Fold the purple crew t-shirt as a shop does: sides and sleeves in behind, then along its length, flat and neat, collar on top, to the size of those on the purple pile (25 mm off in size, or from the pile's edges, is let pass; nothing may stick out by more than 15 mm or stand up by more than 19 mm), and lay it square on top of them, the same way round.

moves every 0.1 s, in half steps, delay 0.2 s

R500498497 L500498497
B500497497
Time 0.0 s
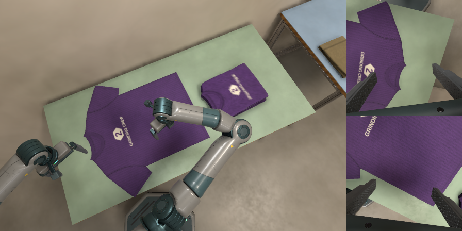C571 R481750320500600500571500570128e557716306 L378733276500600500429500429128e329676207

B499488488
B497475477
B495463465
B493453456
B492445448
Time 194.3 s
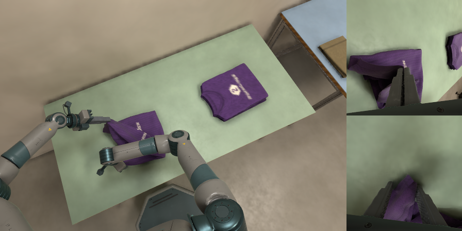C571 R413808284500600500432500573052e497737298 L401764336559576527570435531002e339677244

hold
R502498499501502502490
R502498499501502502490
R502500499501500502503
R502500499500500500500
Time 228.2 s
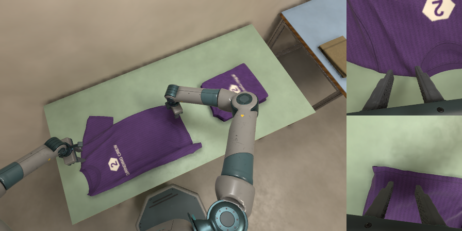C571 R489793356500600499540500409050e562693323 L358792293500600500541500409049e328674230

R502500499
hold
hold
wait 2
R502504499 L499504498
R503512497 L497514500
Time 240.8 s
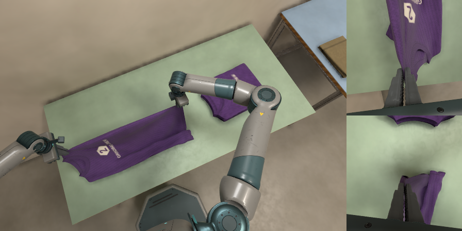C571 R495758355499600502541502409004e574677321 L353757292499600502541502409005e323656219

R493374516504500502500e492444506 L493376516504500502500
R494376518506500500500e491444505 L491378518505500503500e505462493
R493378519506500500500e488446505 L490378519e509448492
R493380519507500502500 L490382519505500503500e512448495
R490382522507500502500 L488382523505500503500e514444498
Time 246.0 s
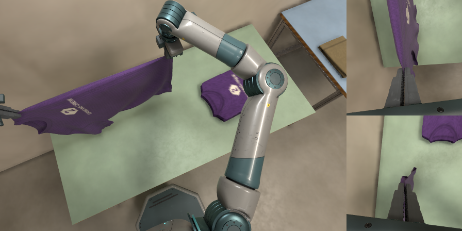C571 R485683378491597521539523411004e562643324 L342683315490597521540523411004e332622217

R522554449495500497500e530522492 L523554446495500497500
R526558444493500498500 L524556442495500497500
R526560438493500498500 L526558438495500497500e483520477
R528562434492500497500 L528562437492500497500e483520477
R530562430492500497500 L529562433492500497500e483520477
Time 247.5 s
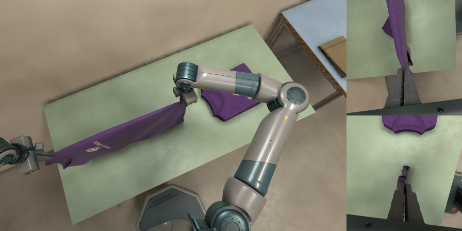C571 R501720342497600508540509409004e585659316 L359720279497600508541508409004e321636201

R530564430492500497500 L530564430492500497500
R529562433492500497500 L529560433492500497500
R528558434492500497500 L528558434492500497500
R526556438492500497500 L528556437492500497500
R526552441492500497500 L526552441e495526497
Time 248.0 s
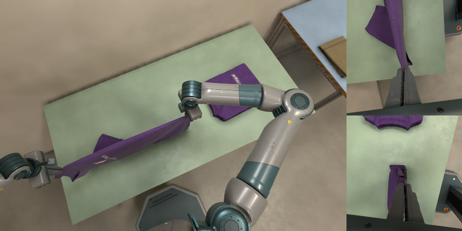C571 R507733329499600503540503409004e591664312 L364733266499600503541503409004e318642197

R524548445 L524548445495500497500e495522494
R522544449495500497500e514514488 L521544451495500497500e495518494
R521540453495500497500 L521542453495500497500
R517536459 L517536459495500497500
R516532463496500498500 L517532462
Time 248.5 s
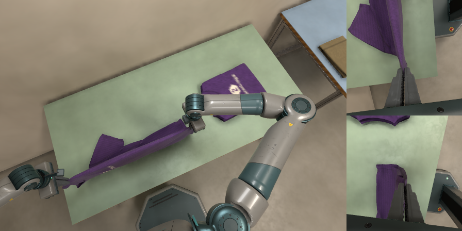C571 R512743318501600499540498408004e595669309 L369743255501600499541498409004e317647195

R514528467496500498500 L514526467496500498500e495526497
L509518477e496522498
R507508486
hold
R502500496
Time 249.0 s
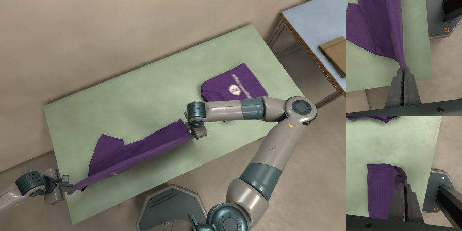C571 R514749313502600496540496409004e597671308 L372749249502600496541496409004e316651194

hold
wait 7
R497498505 L497500505
R493500514 L493500514
R490502525 L490502525
R486504533 L486504533
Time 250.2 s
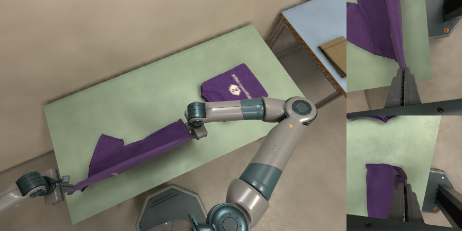C571 R514749312502600496540495409004e597671308 L372749249502600496541495409004e316652194

R484506540 L483506538
R481508542500500500500 L481508542497500500500
R479510549 L478510548
R476514552497500500500 L476514552
R476516558 L474518556
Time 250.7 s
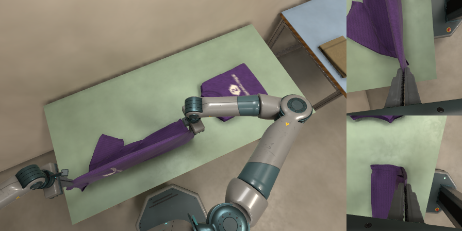C571 R512750318502600495540495409004e594672310 L369750255502600496541495409004e316652198

R474520559 L474522559500500500500e512506545
R472526560e454510529 L472526560499500498500e514508551
R474532562499500498500e449508530 L471530562
R472540563 L472538563499500498500
R472546563499500498500 L471546562497500500500
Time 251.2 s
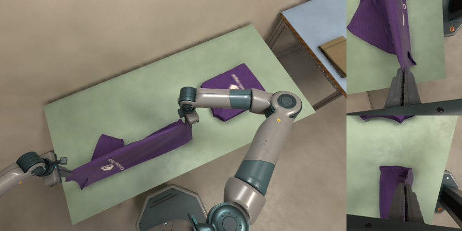C571 R507754330502600493540493409004e587674315 L364754267503600494541493409004e318653206

R472556563499500498500 L472556563497500500500
R472562563499500498500 L472562563497500500500
R472566563496500498500 L472566563497500500500
R474568562 L472568560497500500500
R472568560 L472568560497500500500
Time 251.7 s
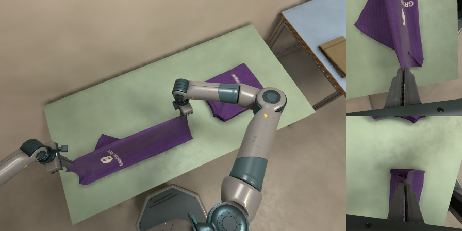C571 R501764342504600491540491409004e577677320 L358763279504600491541490409004e322658217

R474568559499500498500 L472568560499500498500
R473566557499500498500 L474566559499500498500
R476564558 L473564557499500498500
R476562555499500498500 L474562556497500500500e542552562
R474560553499498498500 L477560554497500500500e545554562
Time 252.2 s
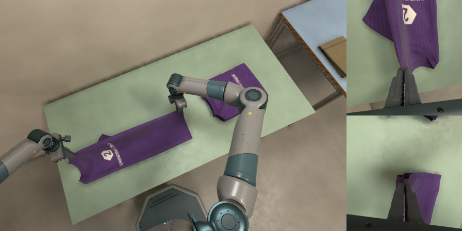C571 R496776353505599489540488409004e565685324 L354776290505599489541488409004e327668228

R476558549 L479558552e548554562
R478556548499500498500 L481556548499500498500
R479552544499500498500 L479554544
R481550540499500498500 L481550540499500498500
R481546537 L484548537
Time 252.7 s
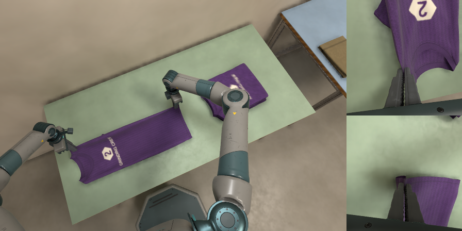C571 R491789365506599486540485410004e551692326 L348789302506599486541485410004e334678238

R485542531499500498500 L486542533498500501500
R488538529 L488538529
R490532525 L490534525498500501500
R491528521 L491528521
R493524516 L491522518
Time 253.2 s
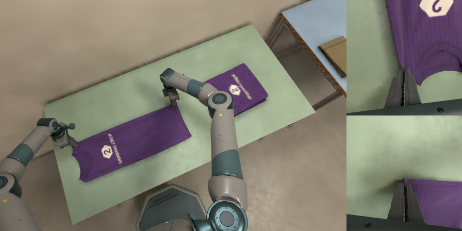C571 R487799372506599485540483410004e538698326 L345798310507599485540483410004e343688246

R495514510 L496514511
hold
R500500500
hold
hold
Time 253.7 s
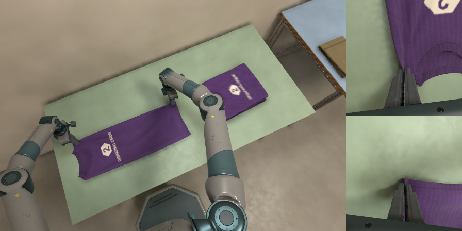C571 R486803376507599485540483410004e531702325 L344803313507599484540483410004e348693250

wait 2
R500498500497500500500 L500498500
R498498504 L497498503
R495498510 L497500508
R493500514 L493500511
R491500518502500499500 L493502516
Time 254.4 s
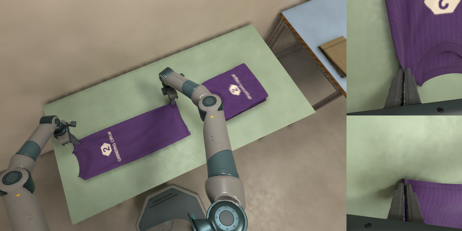C571 R486804377506598484540483410004e529702325 L343803314507599485540483410004e349694250

R491500521 L490500519
R490500519 L491500521
R491500518 L491500518
R493500514 L495500512
R495500510 L497500508
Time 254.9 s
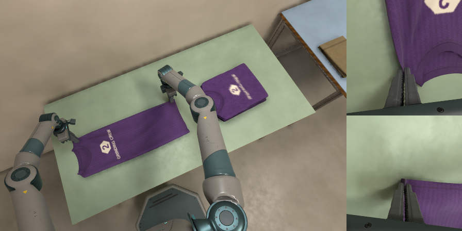C571 R484804380507598484540482410004e521703324 L342804317507599484540483410004e354697254

hold
hold
hold
hold
hold
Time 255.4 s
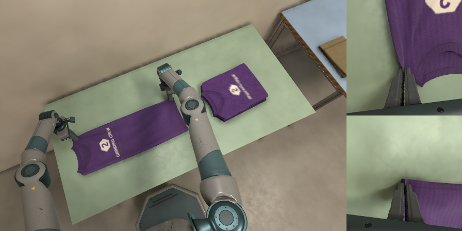C571 R483805383507598484540482410004e512705323 L341805320507599484540483410004e359700257

hold
hold
L502494493
hold
hold
L502494493
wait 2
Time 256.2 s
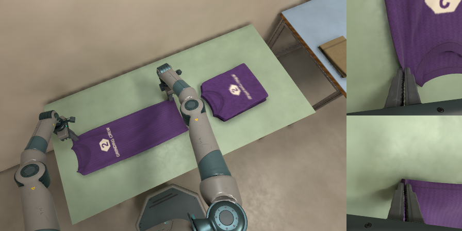C571 R483805383507598484540483410004e512705323 L341804320507599484540483410004e359699257

L503496495
hold
R503494492
R504488489 L505490490
R507482484 L507482484
R510472475501500502500 L510472475
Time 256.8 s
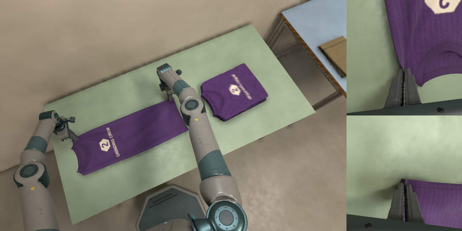C571 R483805383507598484540483410004e512705323 L341804320507599485540483410004e358699256

R514464467 L512466468502500499500
R517456459503500503500 L516458460502500499500
R519450455 L518450456503500500500
R524442448501500502500 L521444448503500500500
R526436444501500502500 L524438442503500500500
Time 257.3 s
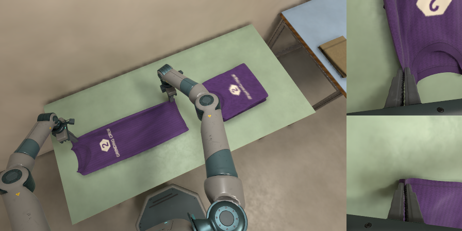C571 R484801380507599485540484410004e527700326 L342800316506599485540484410004e349692251

R529430438501500502500 L526432438e443430449
R531426434501500502500 L528426434503500500500
R531422429503500503500 L530422430503500500500
R533416427e587448491 L531418426503500500500
R534412423503500503500e583448490 L533412422503500500500
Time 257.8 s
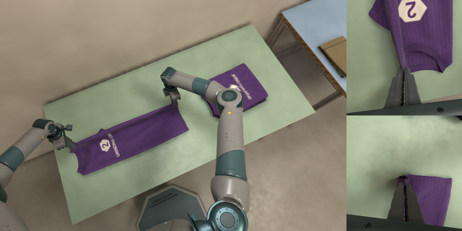C571 R489788368506599488540487409004e547692327 L347787305505599488540487409004e336678240

R533406422e582444485 L533408422
R535402420501500502500 L535402420501500502500
R535398420503500500500 L533400419501500502500
R535398420503500500500 L533400419504500502500
R536402419503500500500 L533404419
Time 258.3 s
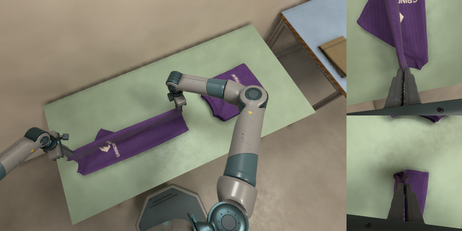C571 R496771354504600491541490409004e566682324 L353770291504600491540490409004e326664227

R538414418501500502500 L535414418503500500500e477446433
R536424419501500502500 L535424418501500502500e482456442
R538440418501500502500 L535440418e483464443
R536450419 L536452416501500502500e485476445
R536462416 L535464418e485484445
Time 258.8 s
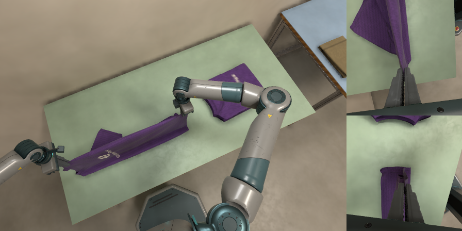C571 R503754339503600494541493409004e580673319 L360753276503600494541494409004e320653212

R536468419500500500500 L535470418e488490452
R533476422 L533476422e489492457
R531480429500500500500 L531480426
R528486434500500500500 L528486434500500500500
R526490444 L524490442
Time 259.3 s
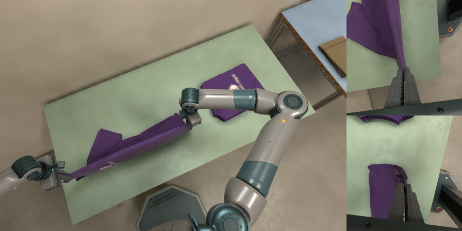C571 R509747324502600495541494409004e590670313 L367747261502600495541495409004e317650201

R521494453 L521494453
R517494462500500500500 L516494463
L510496475
hold
R502498493
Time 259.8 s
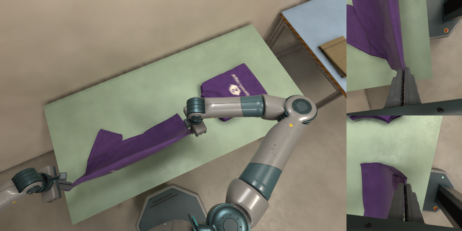C571 R514746314502600495541495409004e596670308 L371745251502600495541495409004e316650195

hold
hold
hold
hold
L500500497
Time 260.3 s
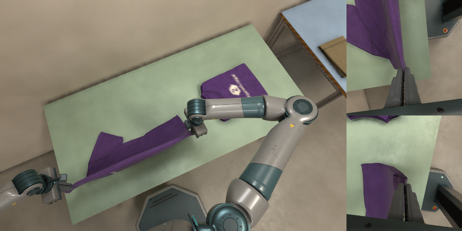C571 R514746313502600495541495409004e597670308 L372745250503600495541495409004e316650194

L499500498
R502498499
hold
hold
hold
hold
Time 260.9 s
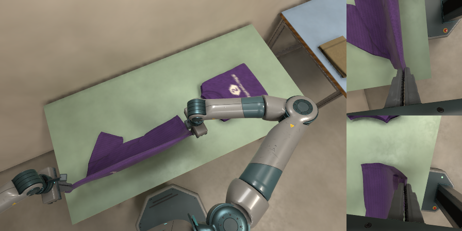C571 R514746313502600495541495409004e597670308 L371746250503600495541495409004e316650194

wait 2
R497498508 L498498507
R491498518 L493498516
R486500530 L488500526
R483502538 L485502534e506494526
R479504547 L481504542
R477504554 L479504547
R475506560 L476506552
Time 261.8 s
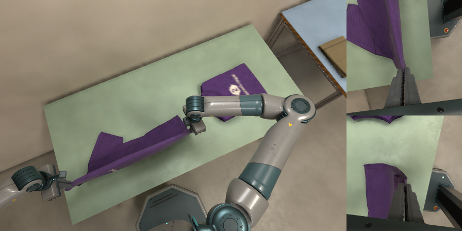C571 R512746317502600495541494409004e595670309 L370746254503600495541494409004e316650196

R472508566e457498529 L476508555
R469512568 L472512560
R467514573 L471514564
R467518573 L471518567e514506551
R469522574 L469522568e516506552
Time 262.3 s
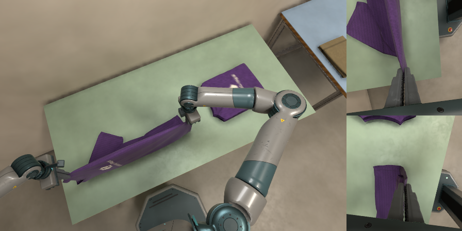C571 R508748328502600494541494409004e588670314 L366747263503600495541494409004e318650202

R467528573 L469528568
R469534571 L469534568
R469544571 L469544568
R470552570 L469552568
R471564567 L469562568
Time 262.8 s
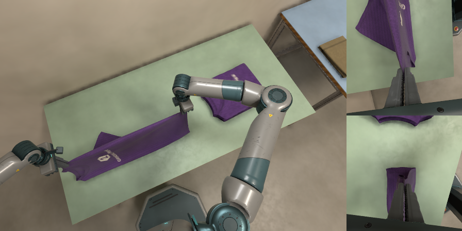C571 R501753343502600494541494409004e579672319 L359752277503600495541494409004e320652212

R472570566 L471570567
R471574564 L469574566
R472576563 L471578564
R472576563 L469576563e532550562
R472574563 L472574563
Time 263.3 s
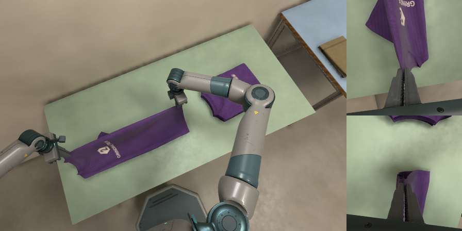C571 R495765357502600494541494409004e568678324 L353764291503600494541494409004e324660222

R472570560 L472570560
R472566560 L474568559
R474564556502500499500 L474566556
R476564555 L476564555500500500500
R478562551499500498500 L477560554
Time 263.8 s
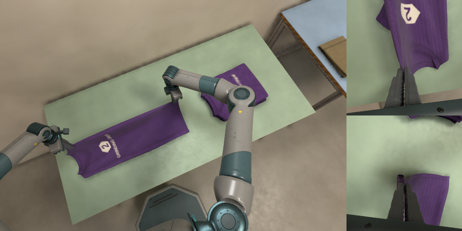C571 R489779369502600494541494409004e555687326 L348779303503600494541494409004e330670234

R478560548 L479558549497500500500
R478554545499500498500 L481556545
R481552542499500498500 L483552541497500500500
R483546538499500498500 L484548537
R485544534499500498500 L485544534497500500500
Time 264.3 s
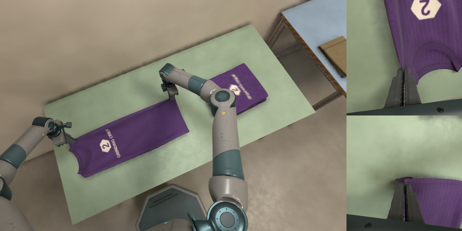C571 R484792380503600492541492409004e539695327 L343791314504600493541492409004e339682244

R486540527 L488540529
R488534526500500497500 L490536525
R490530519 L491530521
R493522511499500498500e352530458 L493524516500500500500
R498512501e382522466 L495514510
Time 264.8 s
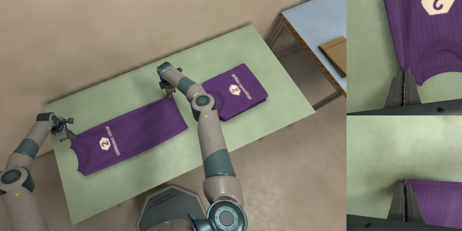C571 R481801387503600491541490409004e521701325 L340800321505599491541490409004e350693252

Re418514475
R504500489
hold
R504494489502500499500
hold
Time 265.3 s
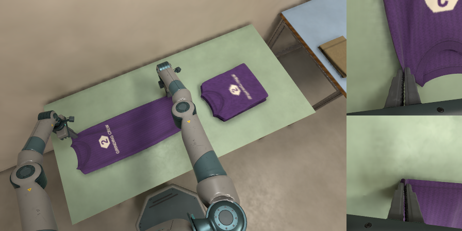C571 R480804390504599490541489409004e502705320 L339804324505599491541490409004e357698256

hold
hold
L503496495
hold
L503494495
hold
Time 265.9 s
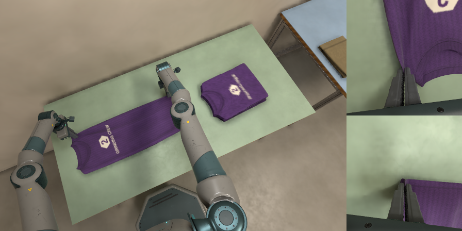C571 R480804390504599490540489409004e501705320 L339804324505599491540490409004e357698256

hold
hold
R502494493501500502514 L502496499501500502515
R502492499504500502520 L500494503504500502520
R498490507508500503500e529494509 L498490507507500505500
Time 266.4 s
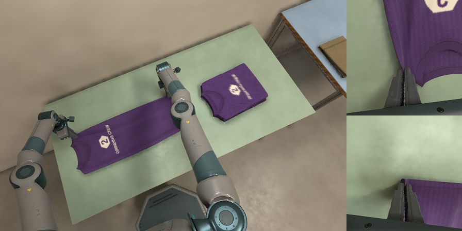C571 R480804390504599490540489409005e501705320 L339804324505599491541490409004e356698255

R497484508510500505510 L495486510510500505510
R497478508512500505500 L496480511510500505500
R497472505511500507500 L495472512511498504500
R498462501510494505500 L498464510508494503500
R497454497505490503500 L500456506505488503500
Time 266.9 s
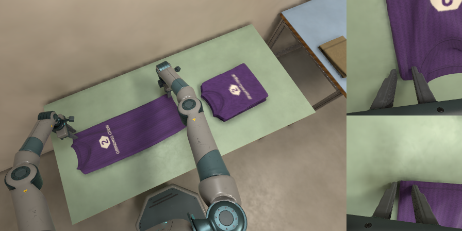C571 R479803392502600496541495409034e510703323 L338802326502600495541495409034e354696254

R498448494504484502500 L501452502501484502500
R499446493501482502500 L503448500500482500500
R500446494501480502500 L504448499500480500500
R501448492500476500500 L507446499498478501500
R500448487502472499500 L510448499498472501500
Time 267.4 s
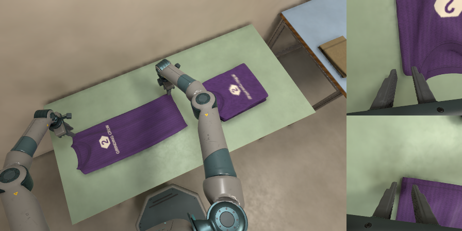C571 R478795393501600499547499411034e523697327 L338795327501600498547498412034e349689252

R496448480502466499500 L513448500498466501500
R497448469503462500500 L520448499497462500500
R495448457503458500500 L528448499496458501500
R493448443503456500500 L538448502496456501500
R490450430503456500500 L547450502497456503500
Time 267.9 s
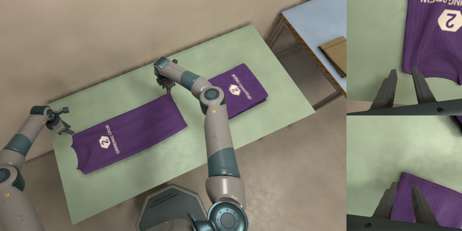C571 R478786391501600501563500422034e531691329 L339786328500600497563498422034e347682252

R487450417502454499500 L552448503497456503500e513462515
R485450405502454499500 L559450502498454501500e514460520
R480448396502454499500 L566448504498454501500
R478450390503454500500 L572450504497452500500
R474450383503452500500 L576450506496452501500
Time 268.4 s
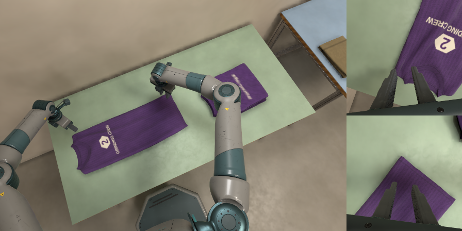C571 R475776376501600504585501447034e543684329 L349775329500600495585497447034e347674253

R473452381502452499500 L580450508496452501500
R468452380502452499500 L585452507496452501500
R465452382502452499500 L586452508497452503500
R461454386502452499500 L586454508498452501500
R458454392502452499500 L587454510498452501500
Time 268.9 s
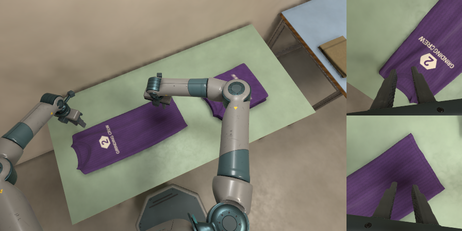C571 R471767357500600506596502473034e550678329 L362767331501600493596497473034e351666257

R453454401502452499500e465474509 L584454510497452500500
R449454412502452499500 L583456511496452501500
R448456426502454499500 L578454512496454501500
R444456440503456500504 L577456513496456501504
R443458451502464499500 L571458513498464501500
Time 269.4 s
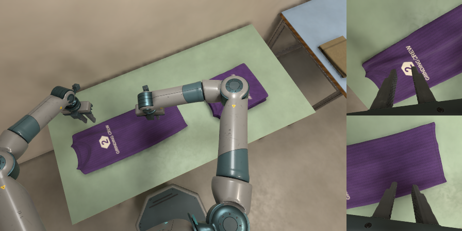C571 R462758335498600508600502508034e547673330 L380758334503600492600498509034e357659261

R441458458502474499500 L570458514500474500500
R440460464502482499500 L567460514500482500500
R439462465500486500506 L565462515500486500506e549480527
R440464467500486500500 L563464515500488500500e550482528
R442464468500488500500 L563464515498488501500e552486527
